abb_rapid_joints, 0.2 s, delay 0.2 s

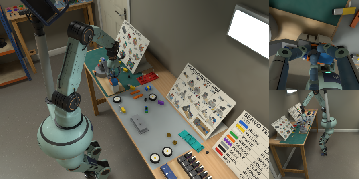R joints -31 17 113 -5 44 140, 359 224 974, -1 0 -100, -25 -97 1, 15, tips 0 -16 146, 14 7 146, -13 7 146. Torso joints 279. Base. Camera -83 -912 2008, 34 63 -70, 88 -48 -1
MoveAbsJ [-31.3,17.0,113.4,-5.4,43.9,139.7], vmax, fine, tool0;
g_MoveTo 15.1;
Set_thumb [0.0,-16.2,145.9];
Set_index [13.8,7.4,146.2];
Set_middle [-13.0,7.2,146.3];
Set_torso [279.0];
Set_base [0.0,0.0,0.0];

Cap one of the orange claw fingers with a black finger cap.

MoveAbsJ [-31.5,15.7,113.3,-5.6,44.7,139.9], vmax, fine, tool0;
g_MoveTo 17.2;
Set_thumb [0.0,-15.9,145.9];
Set_index [14.6,8.1,146.2];
Set_middle [-13.6,7.8,146.3];
